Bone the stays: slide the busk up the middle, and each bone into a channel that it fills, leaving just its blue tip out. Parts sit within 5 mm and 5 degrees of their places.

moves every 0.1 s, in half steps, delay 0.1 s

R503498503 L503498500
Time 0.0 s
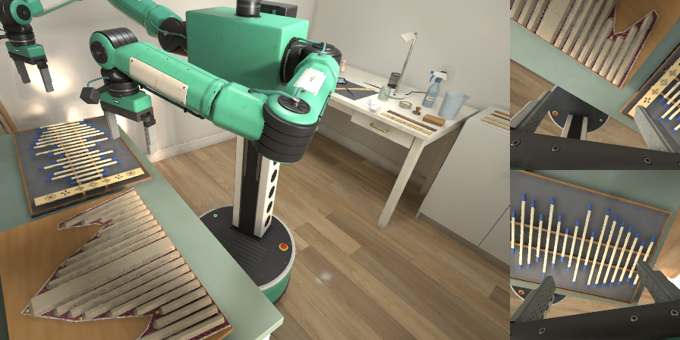C535 R331597485500600500412500547110e360526572 L434595403500600500412500547110e518559368

E495491
E483471
R503496500 L503498503 E472453
E470450
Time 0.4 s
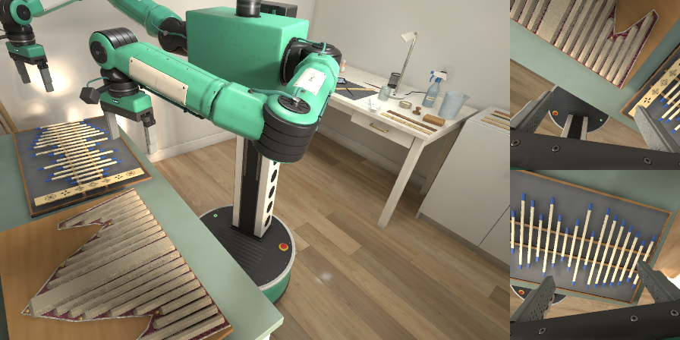C535 R331597485500600500412500547110e361526572 L434595403500600500412500547110e518559368

hold
hold
hold
hold
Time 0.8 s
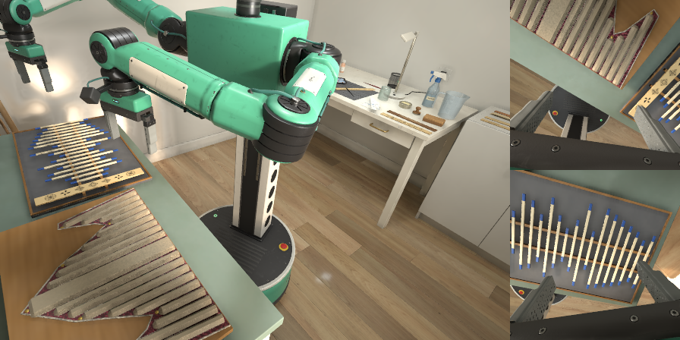C535 R331597485500600500412500547110e360526572 L434595403500600500412500547110e518559368

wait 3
B499501500
B493504498
B484510495
B475516492
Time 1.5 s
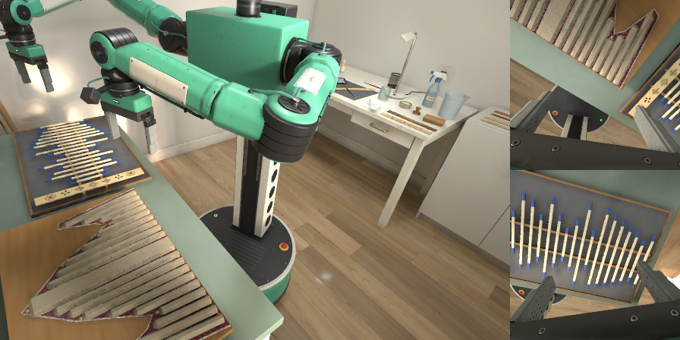C535 R332597485500600500412500547110e362526573 L435596404501600500412500548110e519559368

B466521489
B458526487
B451531485
B449533484
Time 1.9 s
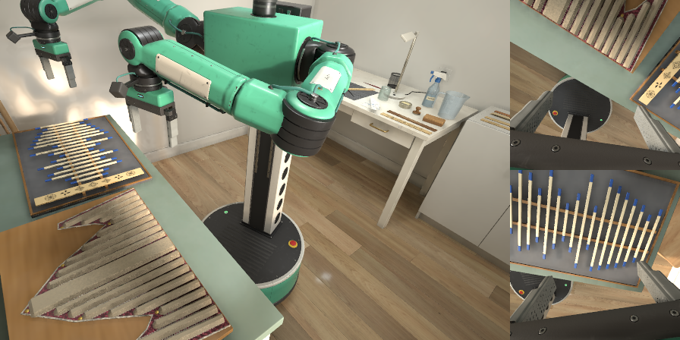C535 R346597499500600500414500550110e379525586 L446595414500600500414500550110e530559376

B445535483
B445535483
B446534483
B449532484
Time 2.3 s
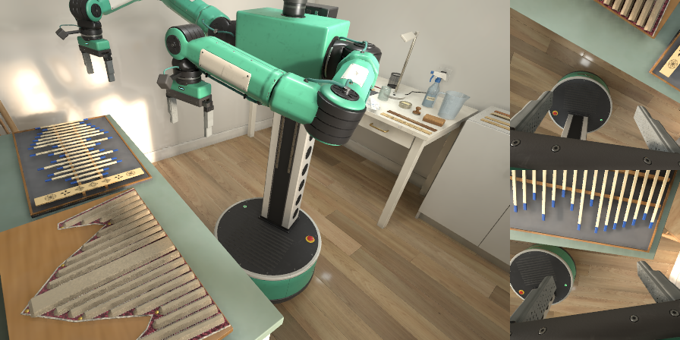C535 R371597521500600500416500555110e407526605 L466595431500600500416500555110e547559388

B454529485
B460525487
L501500498 B468520490
B476515493
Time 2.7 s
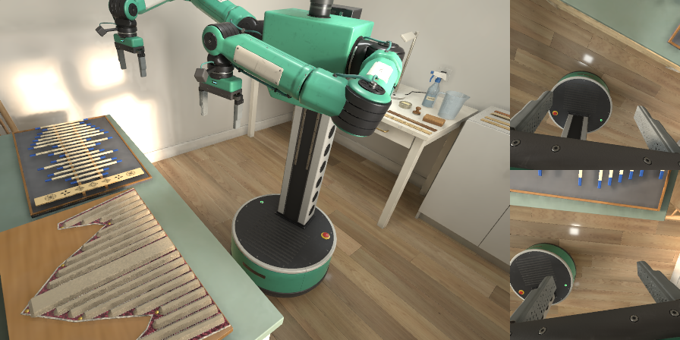C535 R392597538500600500419500558110e432526621 L484595444500600500419500558110e562559398

B486509496
hold
hold
hold
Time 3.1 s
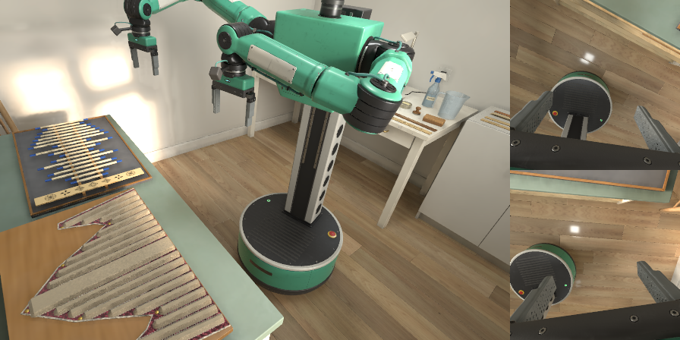C535 R400597544500600500420500559110e440526626 L490595449500600500420500559110e568559401

hold
hold
hold
hold
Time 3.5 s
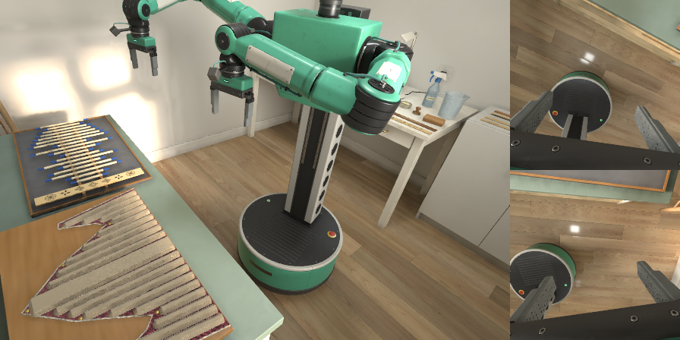C535 R400597544500600500419500559110e441526626 L490595448500600500420500559110e568559401

hold
hold
hold
hold
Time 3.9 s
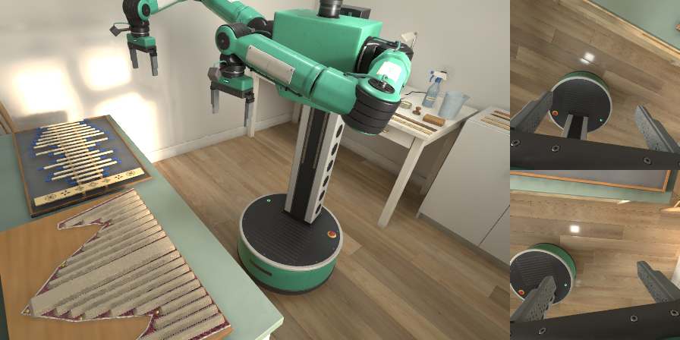C535 R399597543500600500419500559110e441526626 L490596448500600500420500559110e568559401

R502502501500502500500
R500512500497504501500e491522500
R496524498497508501500e488538506
R493534497497512501500e485548504
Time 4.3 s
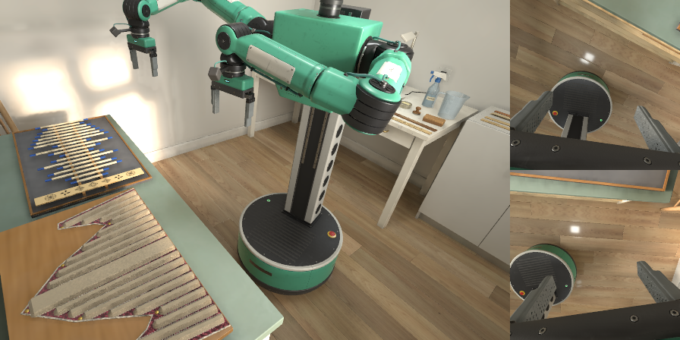C535 R399598543500600499420500561110e440527626 L490595448500600500420500559110e568559401

R493546492496516500500e480560500
R494556484494518499500e478570499
R496564471493518501500e472584489
R498570457495518502500e467592480
